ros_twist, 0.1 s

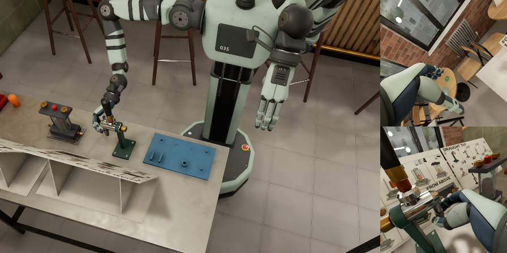R 459 -411 109, 74 53 -41, 58 -81 0, 25, tips 12 20 105, 20 58 105, 5 58 105, -8 35 48. L 551 113 552, 0 0 -100, -100 0 0, 81, tips 13 10 103, 18 -89 104, 3 -89 105, -11 -90 102. Base. Camera 1042 43 1126, -56 -12 -82, -27 96 4

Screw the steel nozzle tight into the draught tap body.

right_twist: {linear: {x: -0.002, y: 0.003, z: 0.005}, angular: {x: -0.03, y: 0.02, z: -1.41}}
right_gripper: {position: 0.024}
right_thumb: {thumb_x: 0.000, thumb_y: 0.000, thumb_z: 0.000}
right_index: {index_x: 0.000, index_y: 0.000, index_z: 0.000}
right_middle: {middle_x: 0.000, middle_y: 0.000, middle_z: 0.000}
right_ring: {ring_x: 0.000, ring_y: -0.005, ring_z: 0.017}
left_twist: {linear: {x: 0.000, y: 0.000, z: 0.000}, angular: {x: 0.00, y: 0.00, z: 0.00}}
left_gripper: {position: 0.081}
left_thumb: {thumb_x: 0.000, thumb_y: 0.000, thumb_z: 0.000}
left_index: {index_x: 0.000, index_y: 0.000, index_z: 0.000}
left_middle: {middle_x: 0.000, middle_y: 0.000, middle_z: 0.000}
left_ring: {ring_x: 0.000, ring_y: 0.000, ring_z: 0.000}
cmd_vel: {linear: {x: 0.000, y: 0.000}, angular: {z: 0.00}}
